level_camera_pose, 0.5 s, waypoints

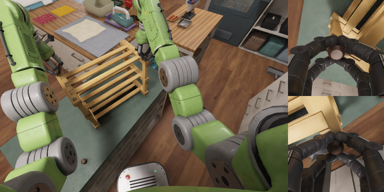R 9 451 546, 0 100 -1, 95 0 32, 0, tips 19 -8 145, 18 6 146, -18 7 145, -18 -6 146. L -427 452 442, 1 100 -1, 95 -1 -30, 0, tips 19 9 145, 18 -5 146, -18 -7 146, -18 5 146. Base. Camera 801, 0 84 55, 100 0 0
R502613387500600499595500532000t500500500i500500500m500500500r500500500 L393613361501600499595499470000t500500500i500500500m500500500r500500500 B500500500

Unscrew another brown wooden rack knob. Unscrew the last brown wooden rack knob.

R502613386500600500599500512023t500489502i500513501m500514501r500486500 L393613360501600500588500452024t500510502i500485501m500488501r500515501
